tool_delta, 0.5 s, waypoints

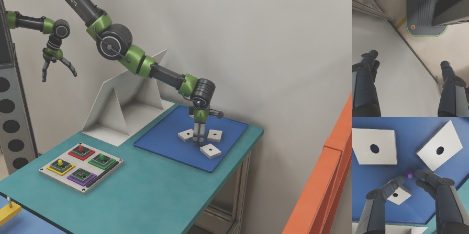R 93 809 1220, -5 100 -7, -11 -8 -99, 21, tips 0 -20 146, 12 18 147, -12 18 146. L -560 750 1673, 12 99 3, -96 12 -25, 126, tips 0 75 145, 12 -74 147, -12 -74 147. Base. Camera 1695, 0 50 86, 100 -1 0

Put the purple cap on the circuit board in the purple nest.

R500500503500500500490t500505500i500495500m500496500 L501500500 B500500500
